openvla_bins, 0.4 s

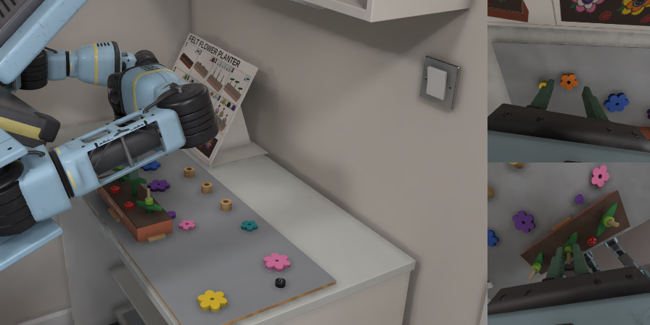R -257 22 1475, -2 90 44, 18 43 -88, 17. L -271 -81 1827, -1 90 44, 34 42 -84, 54. Base. Camera 784, 1 -90 -44

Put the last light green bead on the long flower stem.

128 128 128 128 128 128 79 128 128 128 128 128 128 125 128 128 128
